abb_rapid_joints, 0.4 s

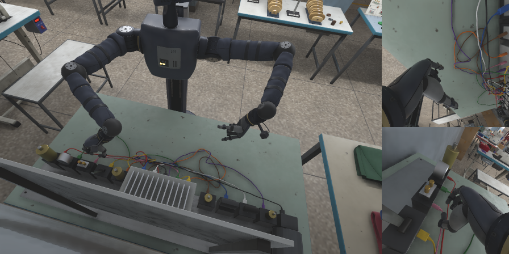R joints 90 28 -103 80 -118 102 -28, 626 -251 68, 25 -3 -97, -10 -100 0, 14, tips 18 27 107, 17 67 108, 6 44 74, -10 40 66, -21 39 60. L joints -37 107 24 102 -45 63 -78, 466 314 155, 9 -94 -34, 3 -33 94, 71, tips 15 12 123, 15 -105 124, 7 -43 74, -10 -40 66, -22 -39 60. Torso joints 647. Base. Camera 944 188 862, -57 -3 -82, -12 99 5
T_ROB_R: MoveAbsJ [90.0,28.3,-103.3,80.0,-118.1,102.4,-27.9], vmax, fine, tool0;
T_ROB_R: g_MoveTo 13.8;
T_ROB_R: Set_thumb [17.5,26.7,106.5];
T_ROB_R: Set_index [17.4,67.3,107.6];
T_ROB_R: Set_middle [6.1,43.5,74.0];
T_ROB_R: Set_ring [-10.0,40.4,66.1];
T_ROB_R: Set_little [-21.0,38.8,59.8];
T_ROB_L: MoveAbsJ [-36.8,107.2,24.2,101.6,-44.8,63.4,-78.4], vmax, fine, tool0;
T_ROB_L: g_MoveTo 70.7;
T_ROB_L: Set_thumb [15.0,11.9,123.0];
T_ROB_L: Set_index [15.1,-104.7,124.0];
T_ROB_L: Set_middle [6.7,-43.0,74.1];
T_ROB_L: Set_ring [-9.5,-40.5,65.6];
T_ROB_L: Set_little [-21.6,-38.7,59.8];
Set_torso [647.1];
Set_base [0.0,0.0,0.0];

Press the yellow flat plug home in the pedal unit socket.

T_ROB_R: MoveAbsJ [89.3,21.9,-101.9,72.8,-114.3,104.9,-29.9], vmax, fine, tool0;
T_ROB_R: g_MoveTo 14.3;
T_ROB_R: Set_thumb [17.6,26.8,106.4];
T_ROB_R: Set_index [17.3,67.6,107.6];
T_ROB_R: Set_middle [6.1,43.7,73.5];
T_ROB_R: Set_little [-20.8,38.8,60.0];
T_ROB_L: g_MoveTo 70.6;
T_ROB_L: Set_thumb [15.1,12.0,123.0];
T_ROB_L: Set_index [14.7,-105.8,123.3];
T_ROB_L: Set_middle [6.6,-43.0,74.2];
T_ROB_L: Set_ring [-9.6,-39.9,65.1];
T_ROB_L: Set_little [-21.5,-38.7,59.9];
Set_base [-0.1,0.0,0.0];
